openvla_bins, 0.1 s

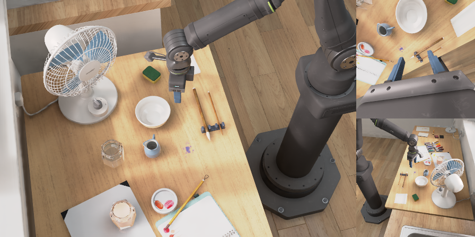R 3 -89 1539, 1 49 87, 11 -87 49, 62. Camera 1511, -1 -49 -87

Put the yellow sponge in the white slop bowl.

121 120 144 129 134 139 143
